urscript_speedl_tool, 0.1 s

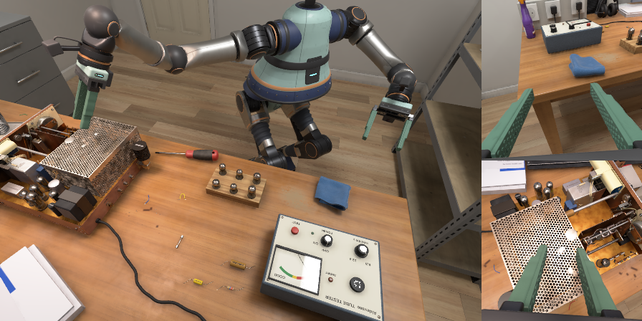R -386 386 486, -41 83 -38, -67 1 74, 40. L 411 480 521, -47 33 -82, -87 1 50, 80. Camera 574, 1 74 68, 100 -1 0

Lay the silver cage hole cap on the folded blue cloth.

speedl(in_tool([0.012, 0.020, 0.013, 0.00, 0.00, 0.00]), a=5) # right
rq_move(127) # right
speedl(in_tool([0.000, 0.001, 0.000, 0.00, 0.00, 0.00]), a=5) # left
rq_move(1) # left
